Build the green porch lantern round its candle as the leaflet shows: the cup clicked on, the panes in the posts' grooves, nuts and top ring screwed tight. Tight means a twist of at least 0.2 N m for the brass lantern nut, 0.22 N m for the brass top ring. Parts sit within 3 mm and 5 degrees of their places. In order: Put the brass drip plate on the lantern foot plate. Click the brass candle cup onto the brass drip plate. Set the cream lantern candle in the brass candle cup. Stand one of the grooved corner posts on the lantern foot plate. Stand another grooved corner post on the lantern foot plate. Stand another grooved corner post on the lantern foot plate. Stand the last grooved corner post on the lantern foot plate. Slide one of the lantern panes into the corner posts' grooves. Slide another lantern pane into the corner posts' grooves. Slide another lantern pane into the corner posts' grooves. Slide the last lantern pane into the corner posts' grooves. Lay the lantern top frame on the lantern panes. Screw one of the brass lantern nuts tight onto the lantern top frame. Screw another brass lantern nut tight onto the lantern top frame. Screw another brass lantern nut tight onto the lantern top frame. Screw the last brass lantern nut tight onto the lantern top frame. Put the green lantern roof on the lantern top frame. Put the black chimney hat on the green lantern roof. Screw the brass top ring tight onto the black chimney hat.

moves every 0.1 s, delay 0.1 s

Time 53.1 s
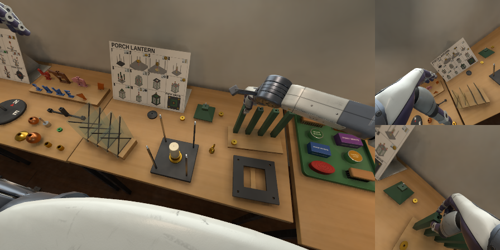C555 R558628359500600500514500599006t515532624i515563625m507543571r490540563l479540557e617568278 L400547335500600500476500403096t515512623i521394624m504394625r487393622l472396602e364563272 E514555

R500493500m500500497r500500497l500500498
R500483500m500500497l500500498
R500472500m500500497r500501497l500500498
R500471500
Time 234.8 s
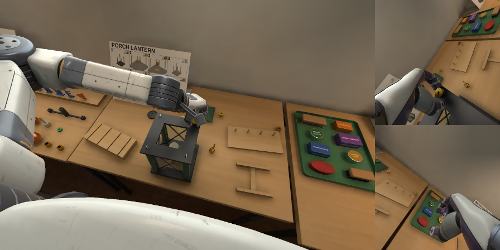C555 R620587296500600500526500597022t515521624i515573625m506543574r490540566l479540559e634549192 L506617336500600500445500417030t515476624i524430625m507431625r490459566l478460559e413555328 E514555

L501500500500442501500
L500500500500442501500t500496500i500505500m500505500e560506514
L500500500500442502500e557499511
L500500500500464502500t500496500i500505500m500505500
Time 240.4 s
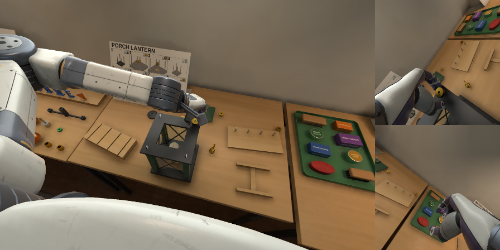C555 R620587296500600500526500597022t515521624i515573625m506543574r490540566l479540559e634548192 L505618336500600500450499413031t516476624i524431625m507430625r490460566l478461560e411555328 E514555

L501500500500443500500
L501500500500442501500t499495500i500504500m500505500e559510515
Re500503500 L500501500500442501500e559498512
L500500500500456502500i500504500m500505500
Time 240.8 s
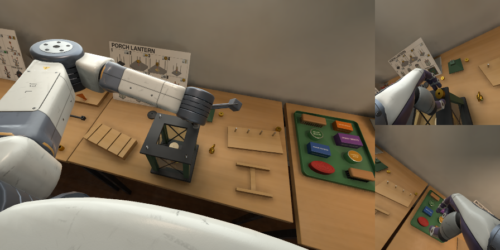C555 R620588296500600500526500597022t515521624i515573625m506543574r490540566l479540559e634549192 L506618336501600500529499404025t514474624i524433625m507434626r490460566l478461560e433559334 E514555

L500500500500497502500t501499500i500499500m500501500e507491502
L499500500500535501500t501494499i500501500m500502499r500500499l500500499e473483497
L497500500500553501500t502487497i499505499m499506498r500500497l501500497
L497500500499557501500t501482495i499509498m499508497
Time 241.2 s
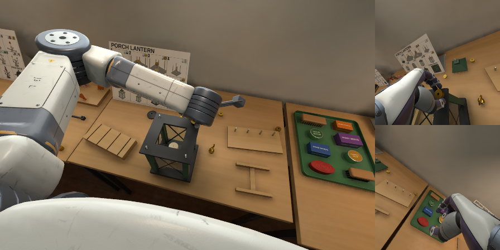C555 R619588296500600500526500597022t515521624i515573625m506543574r490540566l479540559e634549192 L506618336500600500512500401022t516472625i524434625m507436625r490460565l478461559e432555334 E514555

L498500501499559500500i499507498r500500497e444485482
L499500501500557500500m500507497r500500497l501500497
L498500501500553499500t498487496m500506498
L498500501500550499500t498488496i500505499r500500497e474481486
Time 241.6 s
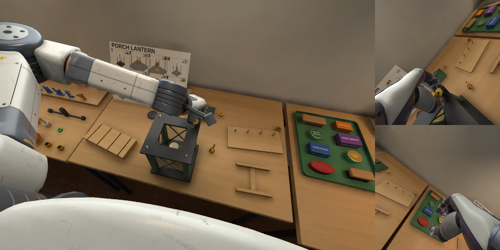C555 R620588296500600500526500597022t515521624i515573625m506543574r490540566l479540559e634549192 L506618336499600500437499422017t518469624i523437625m506437625r490460561l479461555e412549328 E514555

L498500501500543499500t497489497m500506498r500499497l500500498
L499500501500536499500t497490497l500500498
L499500501499531500500t497492498i499505499m500506498r500499497l500499498
L499500501499530500500m500505498e501495500
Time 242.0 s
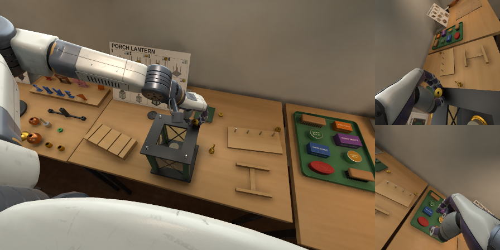C555 R620588296500600500526500597022t515521624i515573625m506543574r490540566l479540559e634549192 L505619336499600500405499470018t517469624i524436625m506437625r490459558l479461553e405542324 E514555

L499500501500531500500t498493498i499504499r500499498l500499499e500514501
L499500501500531499500t498494498l500499499e497531501
L499500501499532499500i499503499r499499499e501536503
L499500501499537500500r499498499l500499499e509538505
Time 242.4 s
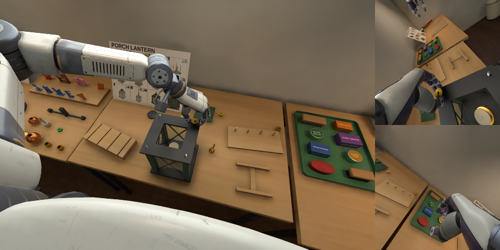C555 R620587296500600500526500597022t515521624i515573625m506543574r490540566l479540559e634549192 L506618336499600500402499518018t517469624i524436625m506436625r490458556l479459551e406549325 E514555

L499500501499546500500
L499500501499554500500t498493499i500505499m500507498
L500500500499557500500t499492498i500506498m500508497
L500500500499558500500t500495499i500503499m500504499e548504515
